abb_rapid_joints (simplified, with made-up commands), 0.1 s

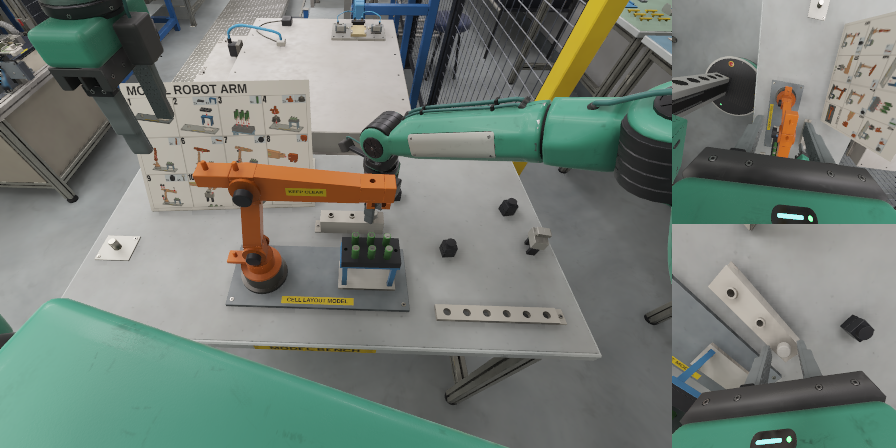R joints 95 0 -118 75 104 -65 -5, 605 78 65, 0 0 -100, 97 -26 0, 38. L joints 117 72 -80 129 -60 111 -12, 371 328 402, 0 0 -100, 97 25 0, 58. Torso joints 660. Base. Head 17 52. Camera 128 24 624, 59 18 -79, 29 -96 0
T_ROB_R: MoveAbsJ [95.4,0.3,-118.0,75.0,103.6,-64.6,-4.7], v10, fine, tool0;
T_ROB_R: g_MoveTo 37.7;
T_ROB_L: MoveAbsJ [117.1,71.6,-80.4,128.6,-60.0,111.0,-11.9], v10, fine, tool0;
T_ROB_L: g_MoveTo 58.0;
Set_torso [660.5];
Set_base [0.0,0.0,0.0];
Set_head [17.0,51.9];

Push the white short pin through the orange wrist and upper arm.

T_ROB_R: MoveAbsJ [95.2,0.2,-118.1,74.8,103.3,-64.5,-4.7], v30, fine, tool0;
Set_head [16.9,51.9];
